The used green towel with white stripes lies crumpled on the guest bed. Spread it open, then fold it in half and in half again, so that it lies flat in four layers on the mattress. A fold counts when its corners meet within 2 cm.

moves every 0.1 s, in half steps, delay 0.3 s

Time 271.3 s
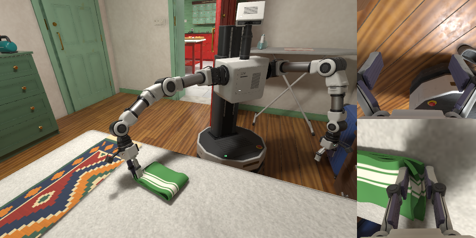C527 R449646403529592473422539549024e481568475 L708679465500600500406500466096e698553495

R498496507
R498496507498500497500
hold
hold
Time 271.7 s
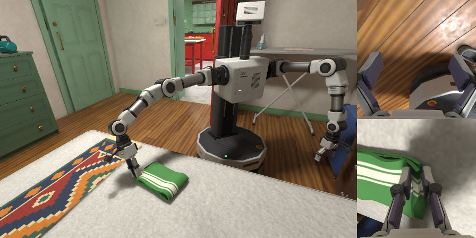C527 R449645404532590471424543549016e480570476 L708680466500600500406500466096e698553495

hold
R498500504500500500506
R495500506500500500512
R494500509502500503500
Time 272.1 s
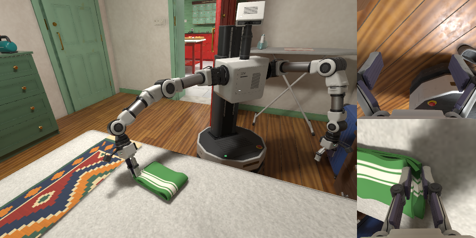C527 R448645404533590470424544548015e480570476 L708679466500600500406500466096e698553495

R498494507503500508506
R499486506504500509500
R502478503506500508513
R507476500506500508500
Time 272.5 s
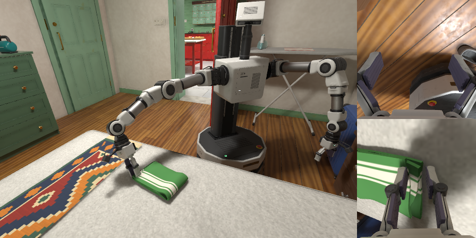C527 R447646405532590471424543549031e480572476 L708679465500600500406500466096e698553495

R514480495506500508500
R514486495
hold
hold
